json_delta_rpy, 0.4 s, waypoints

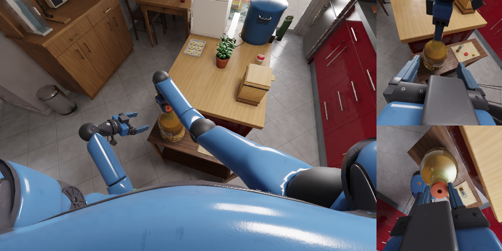R 593 98 1056, 0 0 -100, 69 -72 0, 43. L 468 223 1124, 53 -63 -57, -77 -64 0, 94. Camera 93 -4 1752, 47 -2 -88, -4 -100 0

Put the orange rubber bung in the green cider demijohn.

{"right": {"position": {"x": 1.7, "y": -0.1, "z": -8.2}, "rotation": {"roll": 0.2, "pitch": 0.3, "yaw": -0.7}, "grip": 0.35}, "left": {"position": {"x": 1.2, "y": 0.6, "z": -0.8}, "rotation": {"roll": 0.0, "pitch": 0.1, "yaw": 0.0}}}
